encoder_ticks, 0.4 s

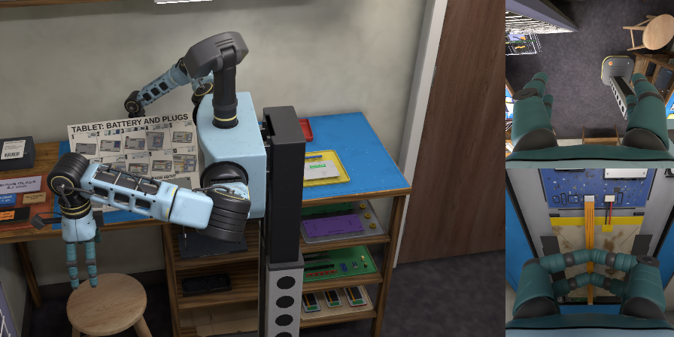R joints 64 89 -103 74 -77 52 68, 321 -616 855, 0 0 -100, -5 100 0, 0, tips 19 -5 108, 19 6 108, -19 5 108, -19 -5 108. L joints -1 121 20 96 123 -103 106, 388 409 1288, 0 0 -100, 0 -100 0, 112, tips 19 66 131, 19 -66 131, -19 -66 131, -19 66 131. Torso joints 789. Base. Camera 177 1414 2227, -11 -80 -59, -99 13 1
2774,3059,877,2887,1167,2643,2820,0,19,-5,108,19,6,108,-19,5,108,-19,-5,108,2041,3419,2277,3143,3453,873,3253,112,19,66,131,19,-66,131,-19,-66,131,-19,66,131,789,0,0,2048

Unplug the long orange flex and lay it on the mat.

2776,3062,880,2891,1164,2648,2822,0,19,1,103,19,-5,100,-19,-5,100,-19,5,100,2041,3419,2277,3143,3453,874,3253,112,19,66,131,19,-66,131,-19,-66,131,-19,66,131,789,0,0,2048
